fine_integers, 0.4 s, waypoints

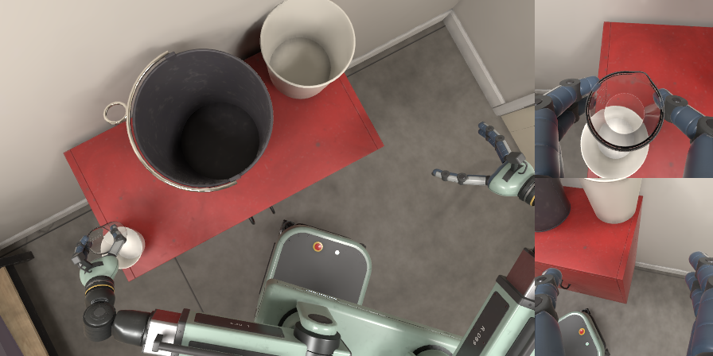R 590 -27 1211, 38 66 -65, 87 -50 0, 126, tips 0 -75 146, 12 74 147, -12 74 147. L 136 749 1085, 51 50 -70, 70 -71 0, 57, tips 0 40 145, 12 -32 146, -12 -37 147. Camera 357 382 2025, 5 0 -100, 29 -96 2
58988,-2681,121112,-21915,-12670,-10043,12610,0,-7490,14558,1152,7365,14673,-1152,7364,14674,13573,74870,108501,-24556,-10026,-10377,5730,0,3983,14541,1152,-3172,14626,-1152,-3742,14659

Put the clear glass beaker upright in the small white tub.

59015,-2726,121096,-21917,-12653,-10029,12610,0,-7487,14560,1151,7360,14675,-1152,7360,14675,9812,72259,107150,-24353,-10372,-10172,4291,0,2876,14432,1151,-2470,14522,-1151,-2502,14502
